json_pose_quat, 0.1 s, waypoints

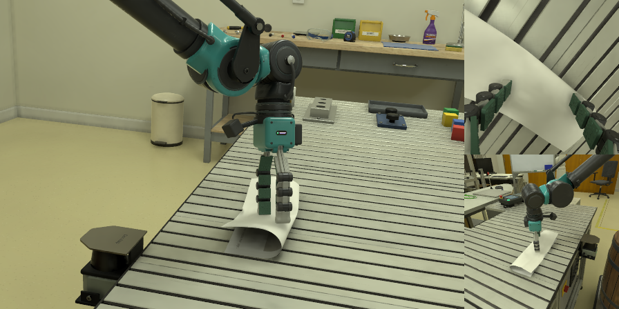R 730 393 833, 11 -25 -96, 43 -86 27, 89. Camera 831 -474 1201, -19 94 -30, 97 22 6
{"arm": {"position": [0.730, 0.393, 0.833], "rotation": [0.134, 0.965, 0.224, 0.026], "gripper": 0.089}}

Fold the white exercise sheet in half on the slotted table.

{"arm": {"position": [0.733, 0.389, 0.815], "rotation": [0.019, 0.974, 0.225, 0.005]}}
